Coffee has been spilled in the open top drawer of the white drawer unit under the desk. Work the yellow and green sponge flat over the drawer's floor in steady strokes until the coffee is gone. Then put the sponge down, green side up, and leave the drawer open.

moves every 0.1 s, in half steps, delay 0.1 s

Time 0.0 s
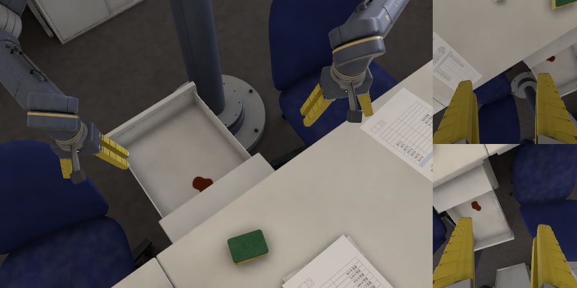C560 R405710356500600500401500485110e350655423 L548702381500600499401499485110e586657457

hold
L492504494497500500500
L478512483494498498500
L455522466488496496500
L436532452481494496500
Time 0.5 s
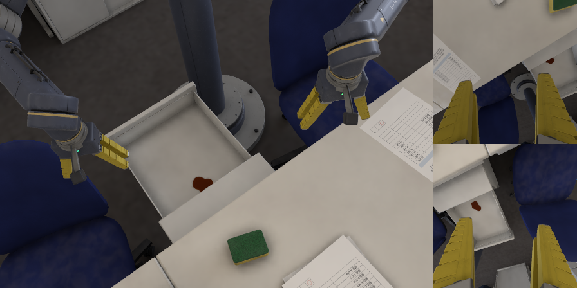C560 R405710356500600500401500485110e350655423 L546703379500600496401500484110e585658456

L423540442476494495500
L418544439475494494500
L415544436474494495500e428556473
L414544435472494494500
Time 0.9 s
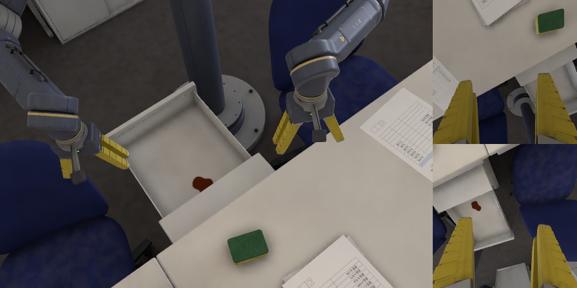C560 R405710356500600500401500485110e351655423 L530711366505598481402501480110e574666450

L414542435472494494500
L412542437472494494500
L414542438472492494500
L413544440472492494500
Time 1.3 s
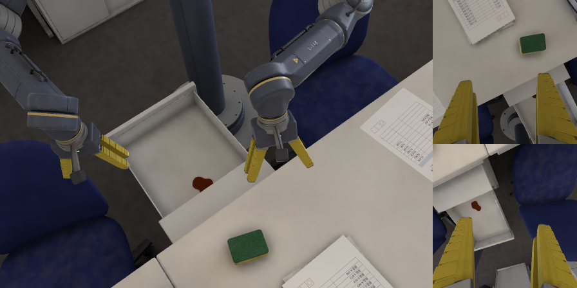C560 R405710356500600500401500485110e350655423 L510721351511592462403501474110e553677443

L414544438472494494500
L415544436472494494500
L426552435475494494500
L441564436479496494500
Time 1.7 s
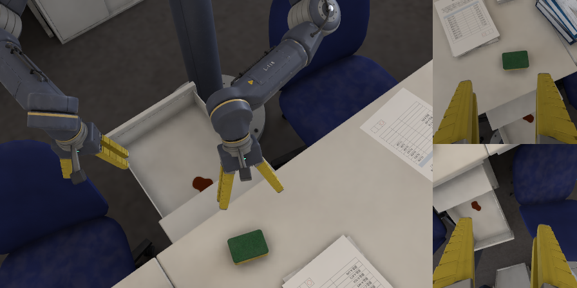C560 R405710356500600500401500485110e350655423 L495729340516585449405500470110e539681439

L466566445485498496500
L488556459
L501538476494500501500
L503516490
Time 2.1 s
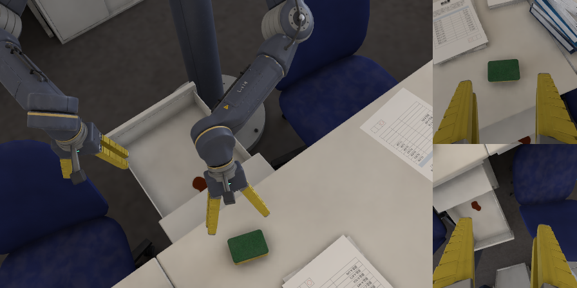C560 R405710356500600500401500485110e350655423 L489742329519580443405500468110e523682435

hold
hold
L501504498
L503516492
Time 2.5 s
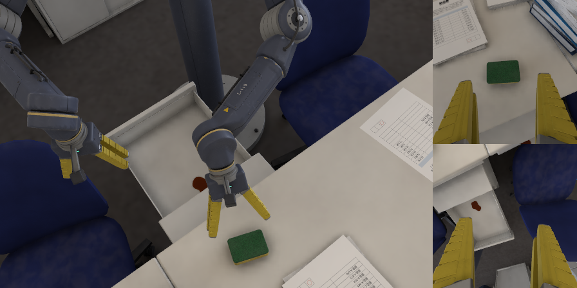C560 R405710356500600500401500485110e350655423 L489743328519579442405499468110e522682435

L507528488500502500500
L510536483
L512540481500502500500
L508544479500502500500
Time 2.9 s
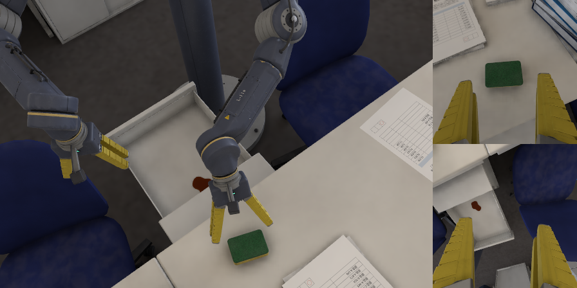C560 R405710356500600500401500485110e350655423 L491749326518580442405499469110e519682434

L510542480500502500500
L508532483500502500500
L507524488498502499467
L502514494
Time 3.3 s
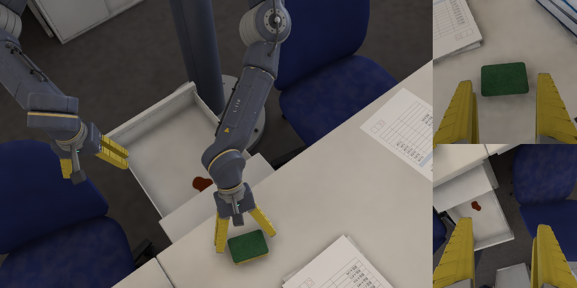C560 R405710356500600500401500485110e350655423 L493757322518580442405499470110e509679432

L501506498
L501500498500500500500
hold
hold
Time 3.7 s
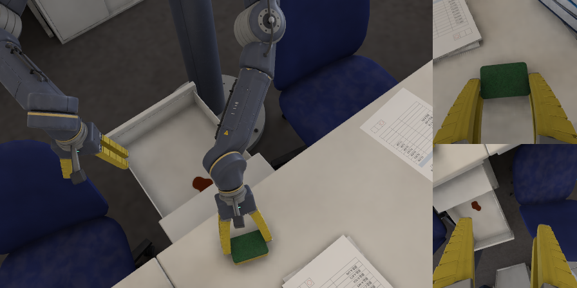C560 R405710356500600500401500485110e350655423 L493758321518579442404500471083e506678432

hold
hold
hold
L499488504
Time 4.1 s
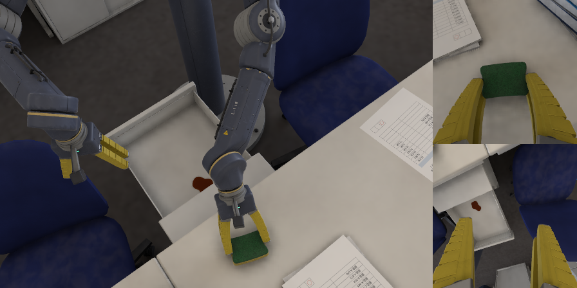C560 R405710356500600500401500485110e350655423 L493758321518579442404500471079e506678432

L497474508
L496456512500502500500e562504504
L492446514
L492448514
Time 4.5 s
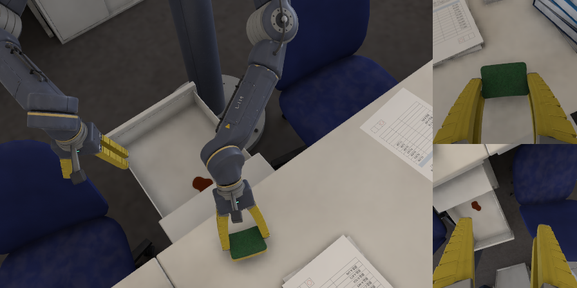C560 R405710356500600500401500485110e350655423 L492752323517579441404500471085e513680433

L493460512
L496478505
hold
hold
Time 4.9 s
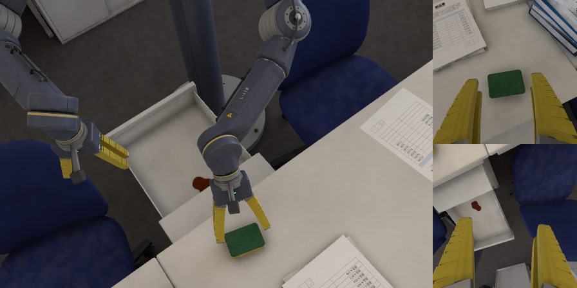C560 R405710356500600500401500485110e350655423 L491744325517579441404500472095e521680433

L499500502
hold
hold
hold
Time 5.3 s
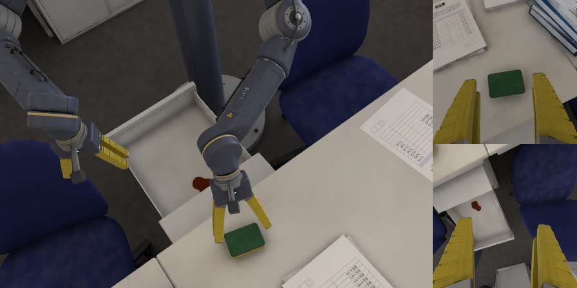C560 R405710356500600500401500485110e350655423 L491744325517579442404500472095e521680434

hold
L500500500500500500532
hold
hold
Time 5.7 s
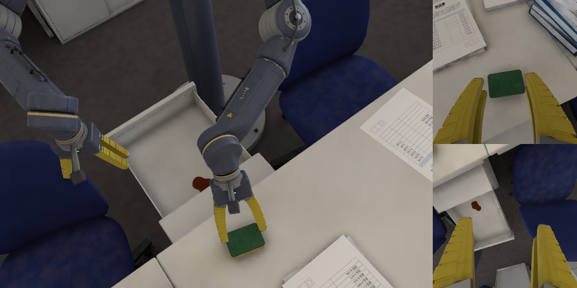C560 R405710356500600500401500485110e350655423 L491744325517579442404500472078e521680434

hold
hold
hold
hold
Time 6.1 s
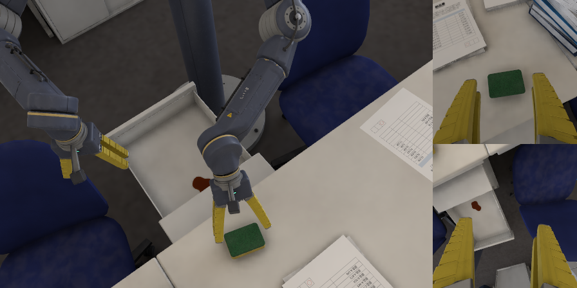C560 R405710356500600500401500485110e350655423 L491744325517579442404500472105e521680434

hold
hold
L499512502500496500500
L498530503500492500500
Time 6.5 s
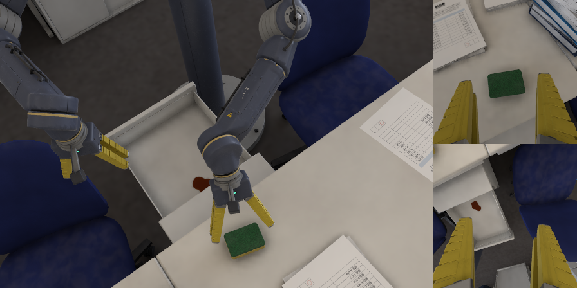C560 R405710356500600500401500485110e350655423 L491745325517579442404500471110e521680434

L496546505500490500500
L499552502500492500500
L500548500
L501538498500498500467
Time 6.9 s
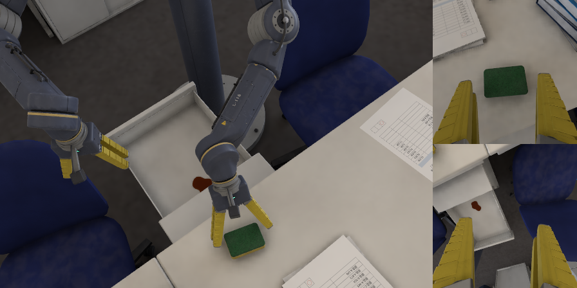C560 R405710356500600500401500485110e350655423 L491754326521580443406499466110e514681434

L501524498
L498510499
hold
hold
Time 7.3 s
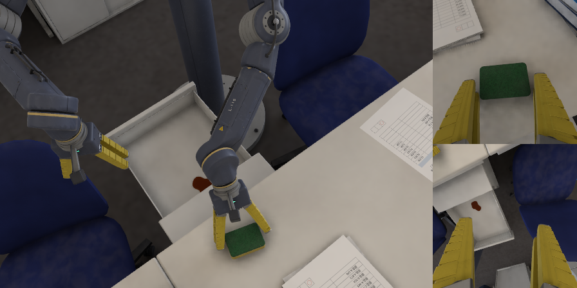C560 R405710356500600500401500485110e350655423 L491758325521579443406500465096e509681433

hold
hold
hold
hold
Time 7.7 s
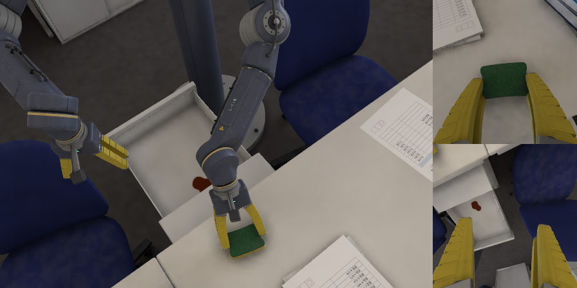C560 R405710356500600500401500485110e350655423 L491758325521579443406500465079e509681434

L499488504
L497472508
L496456509500502500500
L493448512e548500503
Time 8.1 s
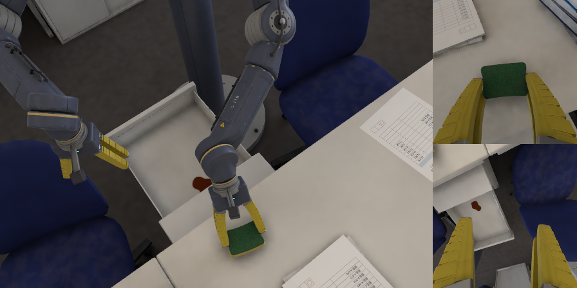C560 R405710356500600500401500485110e350655423 L491754326521579443406500465079e512682434

L496450512500502500500e543496502
L494458511
L495476506
hold
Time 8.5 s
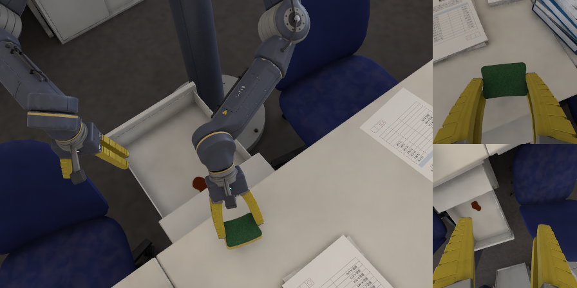C560 R405710356500600500401500485110e350655423 L489745329520579442406499467079e521682435

hold
hold
L487500520500502500500
L475500546
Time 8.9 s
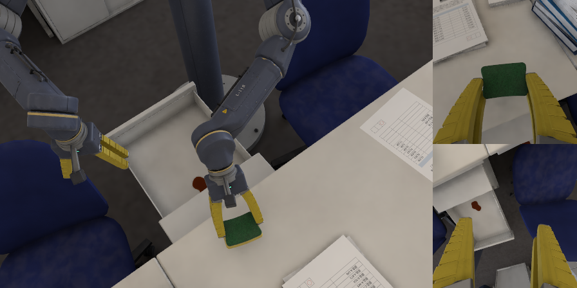C560 R405710356500600500401500485110e350655423 L489744329520579443406500466079e521682435

L463504572500504500500
L455504586500506500500e530544540
L449510597500506500500e525546544
L447516600500506500500e515548544
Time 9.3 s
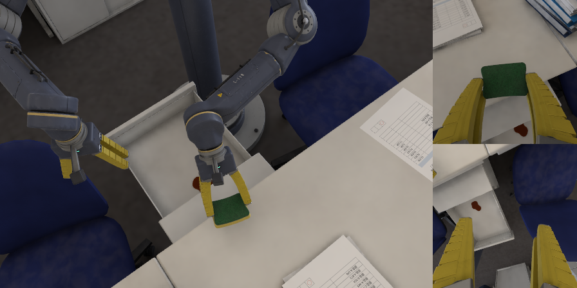C560 R405710356500600500401500485110e350655423 L479745347517579442405499470079e528692444

L450522600e505548546
L451522598501504498500e500548547
L451526598501506498500e497546548
L451528598500506500500e494546548
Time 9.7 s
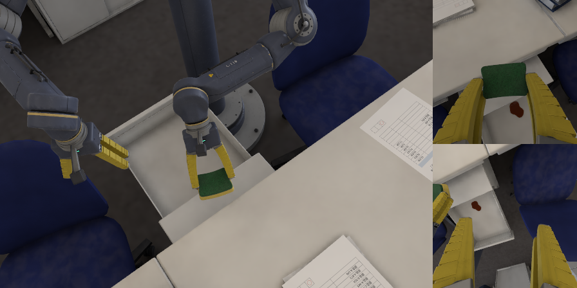C560 R405710356500600500401500485110e350655423 L470749365516579441404499473079e529700451

L451530598500506500500e492544551
L452534597500506500500e487542550
L454548588501506498500e484538548
L458564576501506498500e480534543
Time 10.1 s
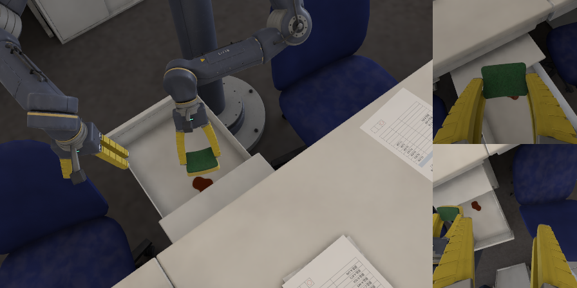C560 R405710356500600500401500485110e350655423 L460756386513579440402499478079e527709462

L462584554e476526532
L469600534500502500500e473518520
L475610514e470510507
L483612502502502501500e466506502
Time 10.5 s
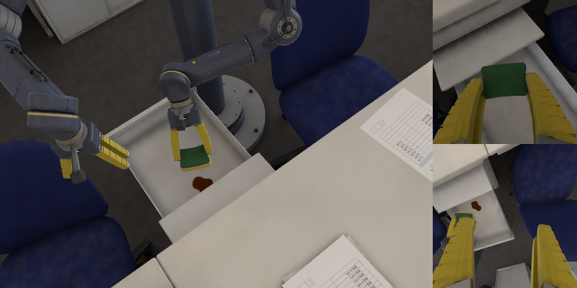C560 R405710356500600500401500485110e350655423 L452774395512579440402500480079e522714468

L496612489e465500496
L507608480e464498491
L519600472e464494488
L524590468499502502500e462492487
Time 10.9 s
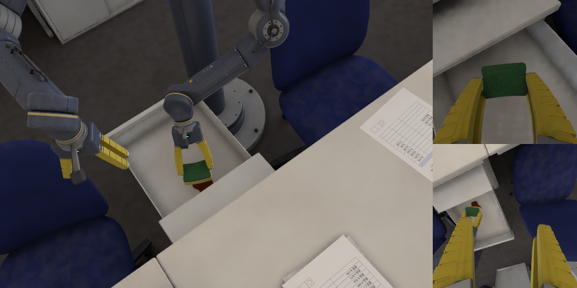C560 R405710356500600500401500485110e350655423 L452797393512579440402500480079e513715468

L519570474
L512548487
L509532494
L515522496502500501500
